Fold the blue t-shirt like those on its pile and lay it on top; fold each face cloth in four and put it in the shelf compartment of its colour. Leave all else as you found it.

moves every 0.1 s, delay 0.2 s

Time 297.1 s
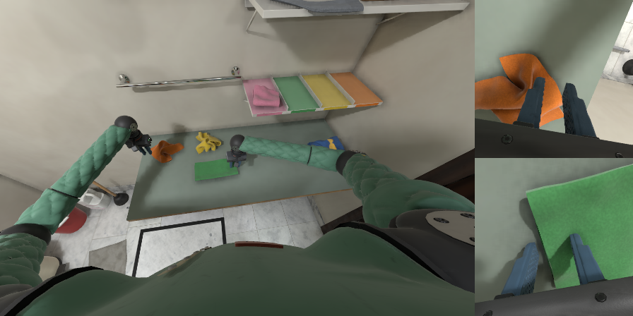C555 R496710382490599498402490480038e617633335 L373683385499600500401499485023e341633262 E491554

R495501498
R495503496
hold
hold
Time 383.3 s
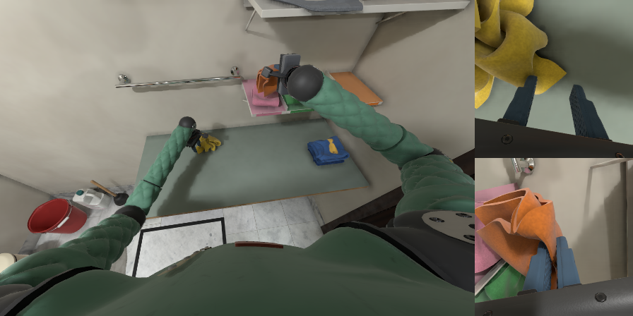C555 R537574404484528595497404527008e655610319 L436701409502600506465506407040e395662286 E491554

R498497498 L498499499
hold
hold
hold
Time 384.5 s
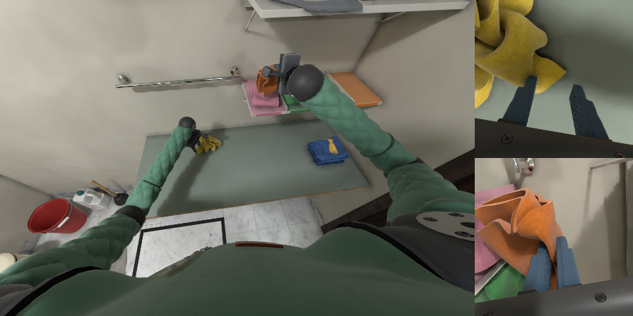C555 R536574404484528595497404528008e646624318 L435701409502600506464506407040e394662285 E491554

Re469535494
Re467534494
Re465533494
Re463532494
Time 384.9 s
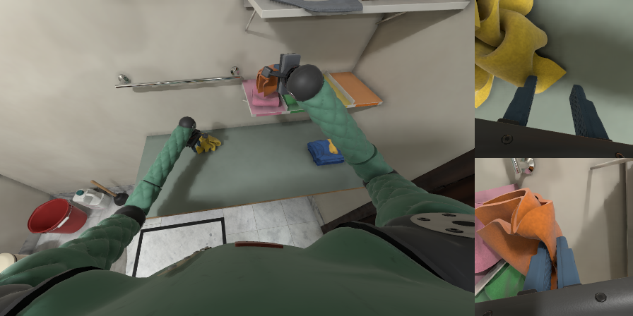C555 R536574404484528595497404528008e634638315 L436701409502600506465506407040e394662286 E491554

Re461531493
Re460530493
Re458529493
Re456527493
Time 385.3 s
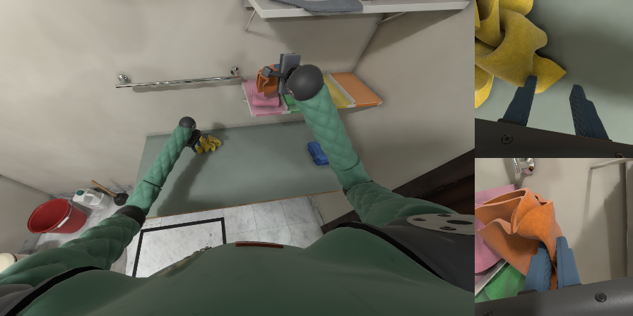C555 R536574404484528595497404528008e623648313 L436701409502600506465506407040e395662286 E491554

Re455525492
Re455522493
Re453521493
Re452519493
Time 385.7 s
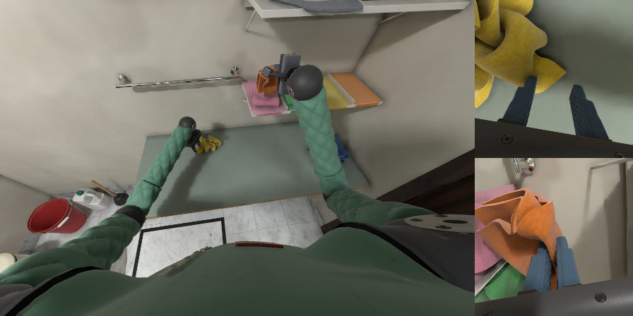C555 R537573404484528595497404528008e602661309 L436701409502600506465506407040e395662286 E491554

Re452517492
Re461512494
hold
hold
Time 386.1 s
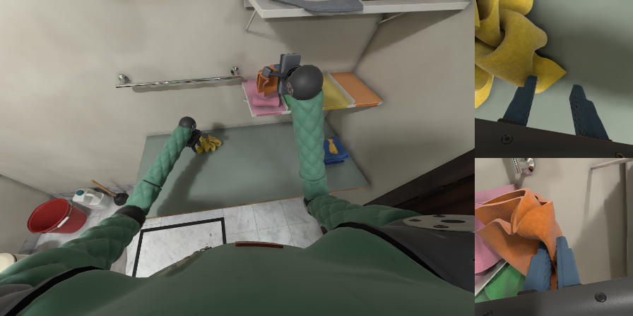C555 R537574404484528595497404528008e588667306 L436701409502600506465506407040e395662286 E491554

hold
hold
R511498499
R523497501
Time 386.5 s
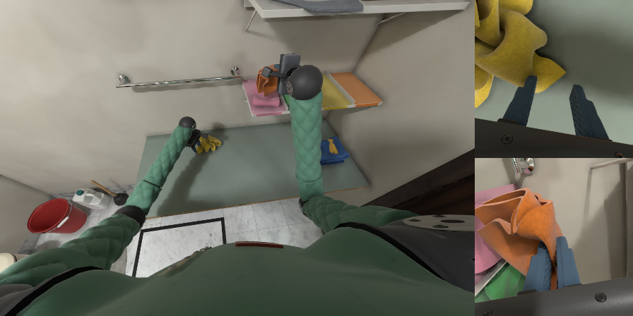C555 R537573404484528595497404527008e583668305 L436701409502600506465506407040e395662286 E491554

R534498502
R541499504
R544498505e529496492
R544497507e530494494
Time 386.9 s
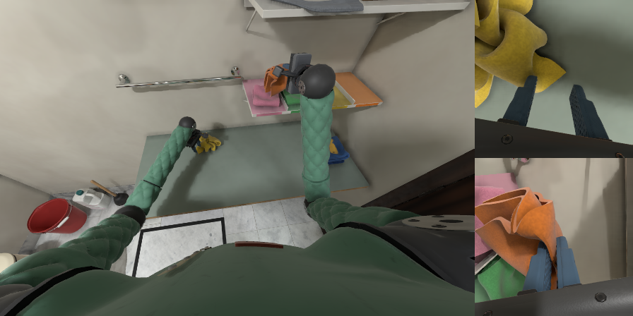C555 R547573405484528595497404528008e588668304 L436701409502600506465506407040e395662286 E491554

R543498507e528494492
R542499506
R542499506
R541499506500501500500
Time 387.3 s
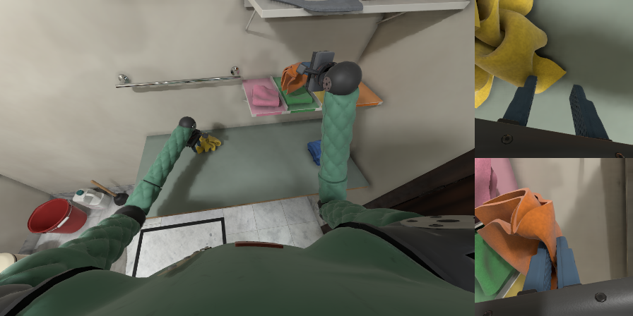C555 R567573409484528595497404528008e603666299 L436701409502600506464506407040e395662286 E491554

R541499506
R540499506
R540498507e522492494
R539498507e522491495
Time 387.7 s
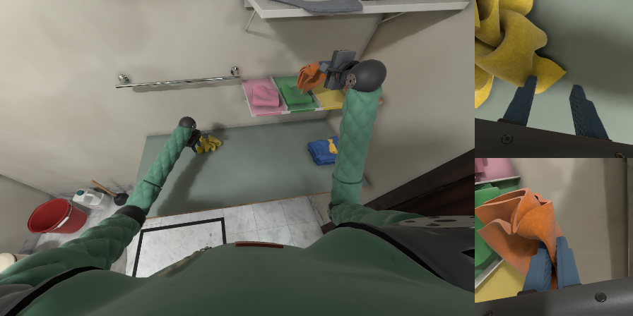C555 R583574411484528595497404528008e609665296 L436701409502600506464506407040e395662286 E491554

R540498506e518491496
R540499506
R541499507
R540498507500500499500
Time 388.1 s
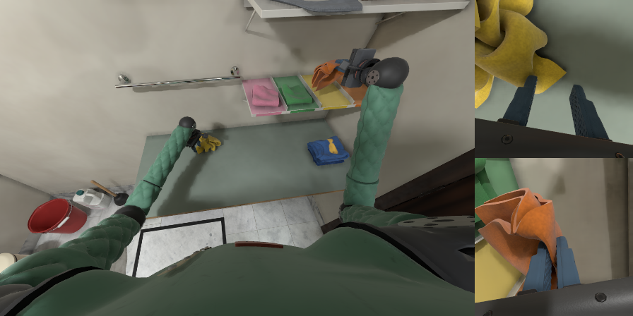C555 R599574415484528595497404528008e618662293 L435701409502600506464506407040e394662286 E491554

R540499507
R541499507
R542500508
R543499509500501500500
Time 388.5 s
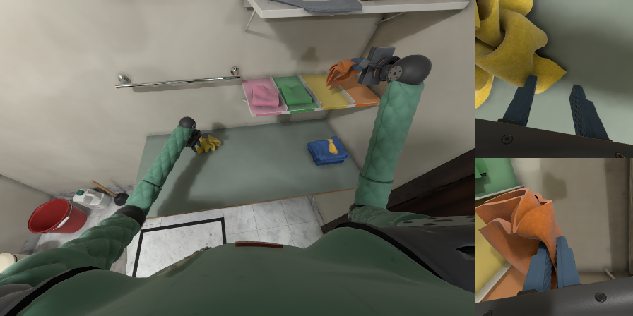C555 R616574419484529594496404529008e626659291 L435701409502600506464506407040e394662286 E491554

R545502512499501499500
R546503515499501498500
R545504517499501498500
R540504518498501499500
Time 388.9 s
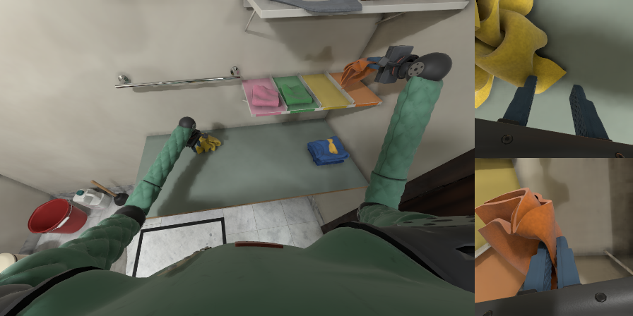C555 R637576425485531594495405530008e634653290 L435701409502600506464506407040e394662286 E491554

R533504519498501499500
R523503521499501499500
R514504525498501498500
R505505528496501498500
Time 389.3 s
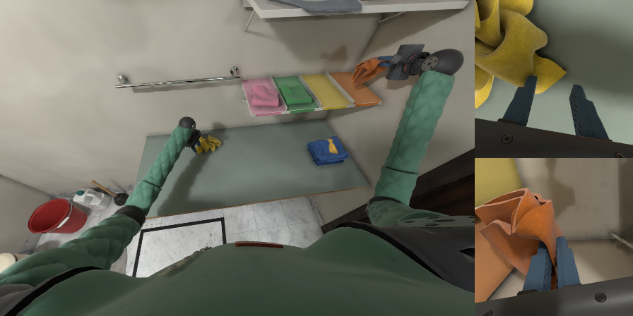C555 R652579434486533593494406533008e639647294 L435701409502600506464506407040e394662286 E491554

R500505533495501499500
R497505533496500499500
R496504529496500499500
R496503520
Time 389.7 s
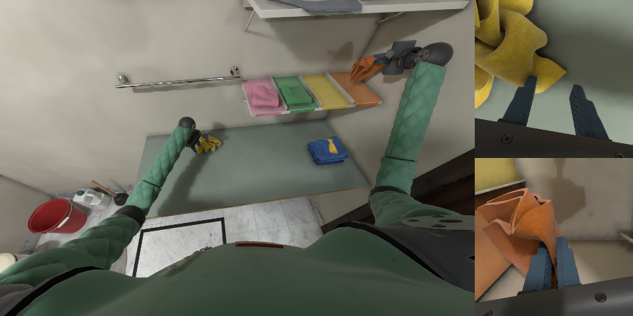C555 R653582448488539591493408539008e640641303 L435701409502600506465506407040e394662285 E491554

R497500510 L499498498
R498498502
hold
R499498498499500500500
